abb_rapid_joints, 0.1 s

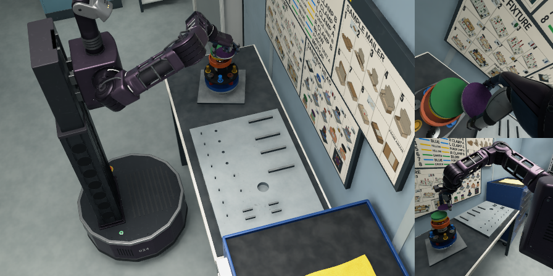R joints 121 12 -117 102 -103 69 -80, 521 31 243, 1 -2 -100, 99 -12 1, 71, tips 13 -1 105, 20 85 106, 5 81 105, -9 34 50, -18 34 46. Torso joints 590. Base. Camera 131 -1399 1577, 12 61 -78, 96 -28 -7
MoveAbsJ [120.8,11.6,-117.0,101.7,-103.0,69.1,-80.3], vmax, fine, tool0;
g_MoveTo 71.2;
Set_thumb [12.7,-1.0,104.7];
Set_index [19.6,84.6,105.8];
Set_middle [4.9,80.9,104.9];
Set_ring [-8.7,34.4,50.5];
Set_little [-18.2,34.2,45.8];
Set_torso [589.5];
Set_base [0.0,0.0,0.0];

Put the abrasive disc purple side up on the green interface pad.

MoveAbsJ [120.1,7.9,-115.5,99.9,-102.5,69.3,-80.2], vmax, fine, tool0;
g_MoveTo 56.4;
Set_thumb [12.6,3.8,105.1];
Set_index [19.5,83.3,106.4];
Set_middle [5.0,77.1,105.0];
Set_ring [-8.4,34.2,50.8];
Set_little [-18.0,34.2,45.7];
